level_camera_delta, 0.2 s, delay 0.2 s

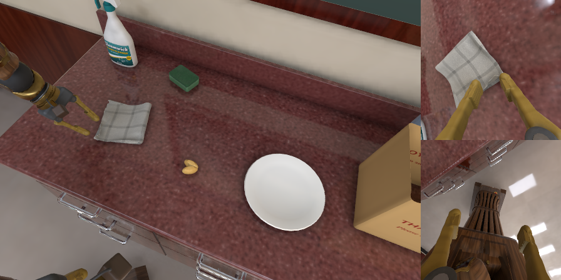R -148 431 -21, 0 100 -1, 39 -1 -92, 100. L -319 634 442, 52 86 -1, -42 24 -87, 32. Camera 1574, 5 85 53, 100 -6 0

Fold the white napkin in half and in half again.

R500500500500500500500 L504501489480472509500
